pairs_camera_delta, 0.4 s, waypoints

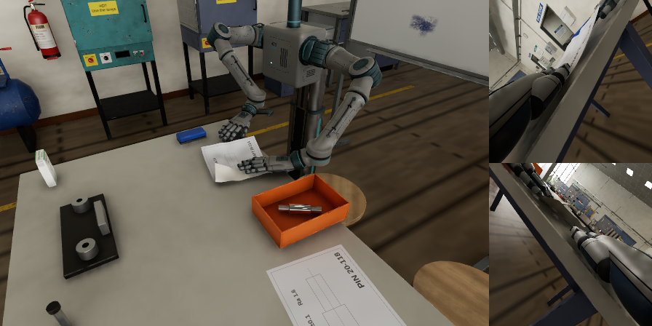R -27 -84 1234, -21 94 27, -48 14 -87, 26, tips 55 104 75, 27 140 92, 4 150 97, -18 142 92, -39 120 81. L 69 61 1040, -39 76 52, 91 41 7, 26, tips 54 -104 74, 27 -140 92, 4 -150 97, -18 -142 92, -40 -120 81. Camera 1492, -2 -81 -59

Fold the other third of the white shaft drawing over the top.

R: position x=-33 y=+20 z=-23 rotation rx=+0.1 ry=+2.3 rz=+1.7 grip=+1 index index_x=+0 index_y=+0 index_z=+0 middle middle_x=+0 middle_y=+0 middle_z=+0 ring ring_x=+0 ring_y=-1 ring_z=+0 little little_x=+0 little_y=+0 little_z=+0 | L: position x=+1 y=+6 z=+1 rotation rx=-0.4 ry=+0.3 rz=-0.7 grip=-1 thumb thumb_x=-4 thumb_y=+0 thumb_z=+3 index index_x=+0 index_y=+2 index_z=+2 middle middle_x=+0 middle_y=+0 middle_z=+0 ring ring_x=+0 ring_y=+0 ring_z=+0 little little_x=+0 little_y=+1 little_z=+0
